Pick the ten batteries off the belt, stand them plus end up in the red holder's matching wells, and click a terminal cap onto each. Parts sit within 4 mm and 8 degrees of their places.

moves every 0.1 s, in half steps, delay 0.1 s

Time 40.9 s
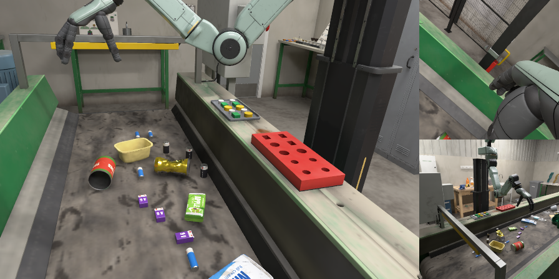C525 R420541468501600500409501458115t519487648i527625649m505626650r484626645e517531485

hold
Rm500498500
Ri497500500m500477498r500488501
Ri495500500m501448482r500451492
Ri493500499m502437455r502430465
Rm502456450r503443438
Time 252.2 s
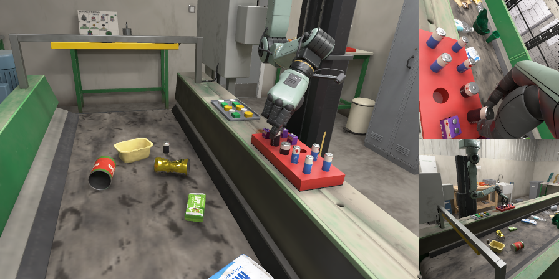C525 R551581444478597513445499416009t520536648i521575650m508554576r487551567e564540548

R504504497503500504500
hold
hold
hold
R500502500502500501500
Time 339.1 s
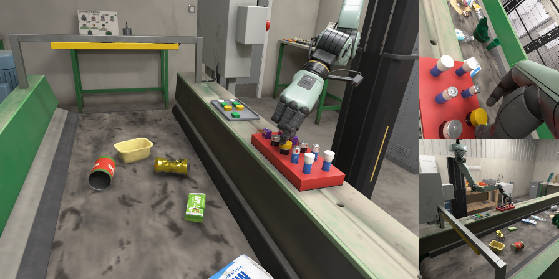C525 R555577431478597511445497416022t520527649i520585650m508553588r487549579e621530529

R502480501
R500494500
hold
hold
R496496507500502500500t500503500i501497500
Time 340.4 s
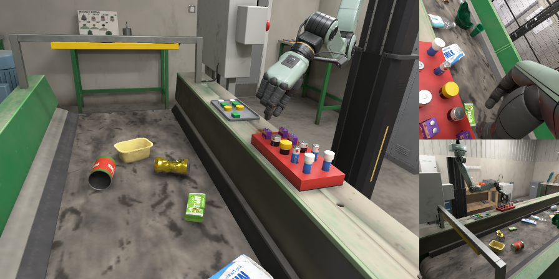C525 R546570453479597514432496427014t520533648i520580649m508553589r487548579e622535540

R478510577502520501500t500501500i500499500
R478512577503520499500t500505499i500495499m500500498r500501498
R478514577501518498500t499500500i500499500m500500501r500500499
R478516580501518498500t500498501m500500501r500500501
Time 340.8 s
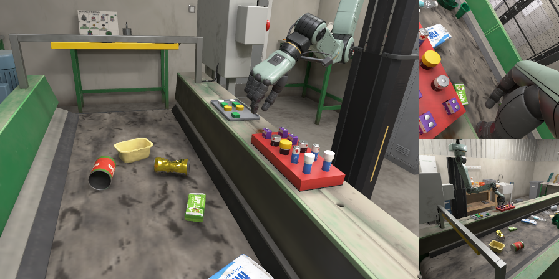C525 R541572470482597517422496438011t520535648i521578649m508552588r487549579e625537549

R478516580503518499500t500497501i500503501r500500501
R478516580502520501500
R477516579502520501500
R477516579502520501500
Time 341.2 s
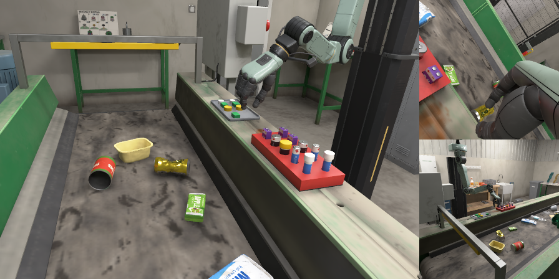C525 R535576490486597520413497451015t519532649i521581650m508552590r487549580e628539556

R479516578503520499500
R483514575502518501500
R488514571503516502500
R492522560503514502500
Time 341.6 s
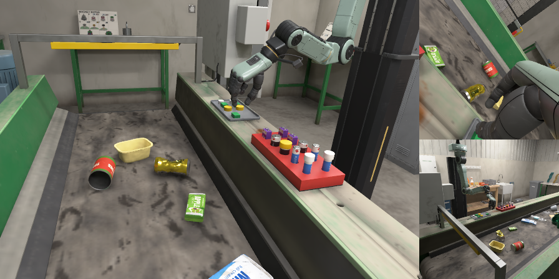C525 R532579505488597522407497463015t519532649i521581650m508552590r487549580e632540561

R493528544502512501500
R493530528
R496530516500504500500
R498524508
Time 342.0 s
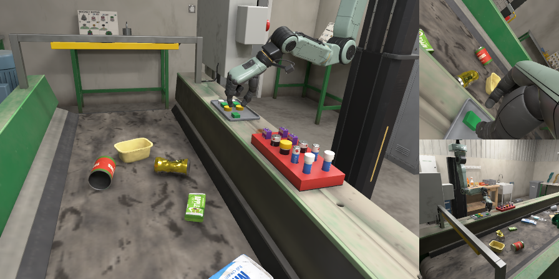C525 R530585514490597523405497469015t519532649i521581650m508552590r487549580e634540563

R501514503
R500506500502500501500
hold
hold
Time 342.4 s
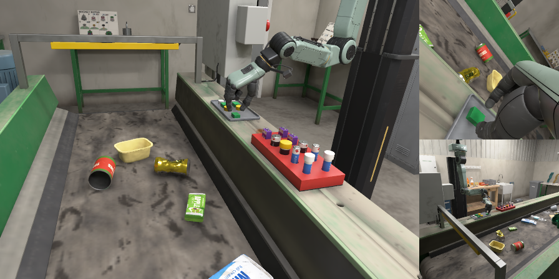C525 R530588515490597524405497470015t519532649i521581650m508552590r487549580e634540563

hold
R500504500
R503510499
R503514499
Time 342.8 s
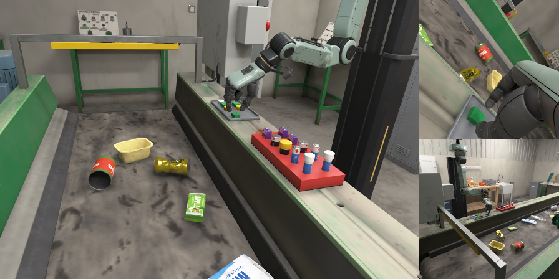C525 R530589515490597524405497470015t519532649i521581650m508552590r487549580e634540563

R501514498
R500514500
R502512501
R502508501
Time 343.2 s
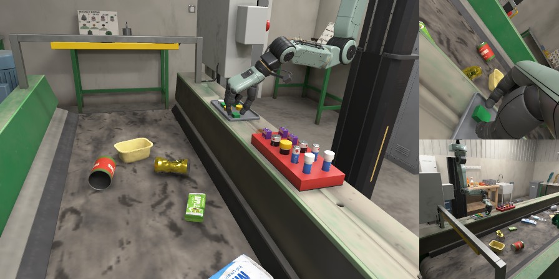C525 R530592515490597524405497470015t519532649i521581650m508552590r487549580e634540564

R500504500
R498502499
R500502500
hold
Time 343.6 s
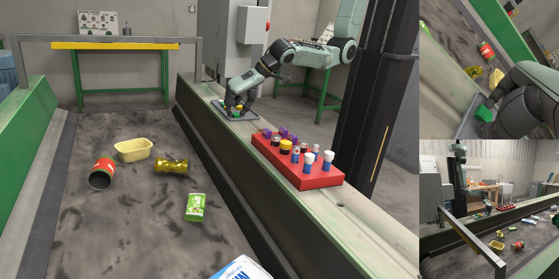C525 R530593515490597524405497470015t519532649i521581650m508552590r487549580e634540563

Rt500503500i500497500
Rt500506500i500494500
Ri500494500
Rt500505500i500494500
Rt500502499i500496499
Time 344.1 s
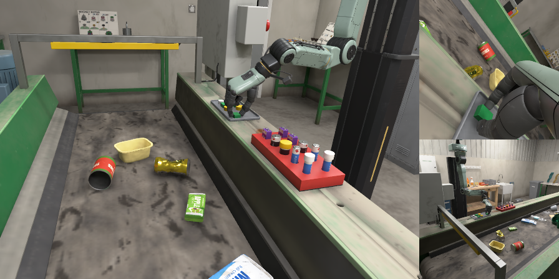C525 R530593515490597524405497470009t519536649i521576651m508552590r487549580e634540564

Rt501508498i502491497m500500497r500500498
Rt501514496i502486495m500499496r500500496
Rt502516495i503486495
Rt502517495i502486496m500500496r500500496
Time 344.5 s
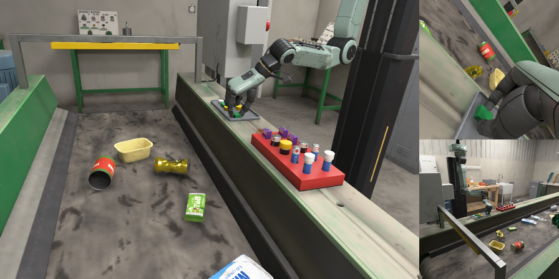C525 R530593515490597524405497470007t519536649i521573650m508552587r487549577e634540564

Rm500500496r500500497
R500498500t502515496m500500496r500500497
R500492500m500500496r500501497
R501484498
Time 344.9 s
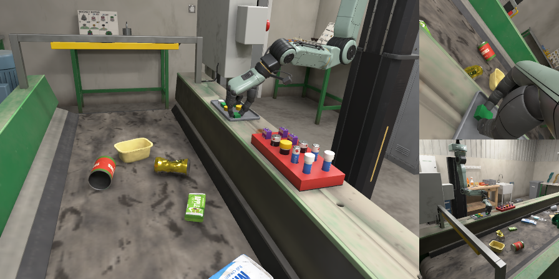C525 R530593515490597524405497470006t519537648i521574650m508552582r487549573e634540564

R500478496m500500496r500501497
R501474494
R502470488m500501497r500501497
R509466475497500501500
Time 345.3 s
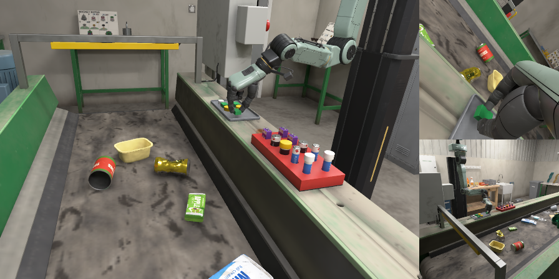C525 R531587513490597524405497470007t519537648i521574650m508552578r487550569e634540563

R514466462
R519466449499500502500
R522466439499500502500
R526470432497500501500
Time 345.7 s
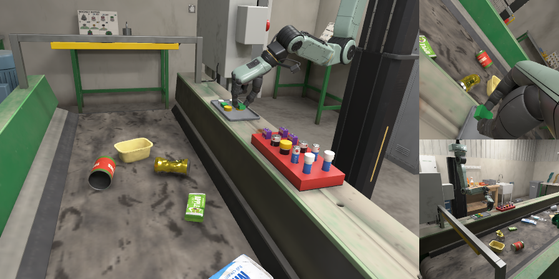C525 R535579502488597522405495470007t519537648i521574650m508553576r487551568e632540560

R530474430497502501500
R533478429496502503500
R533480429
R533480429497502501500
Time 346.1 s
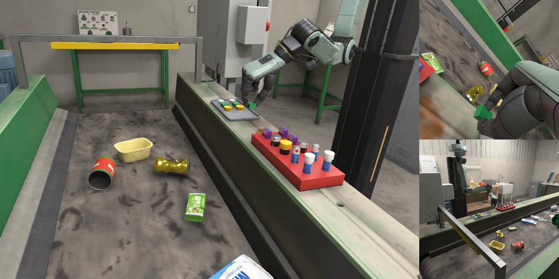C525 R541574488487597521404493472007t519537648i521574650m508553576r487551568e630539553

R535482425496502500500
R537482425495502502500
R539482426496502503500
R540488428497502501500
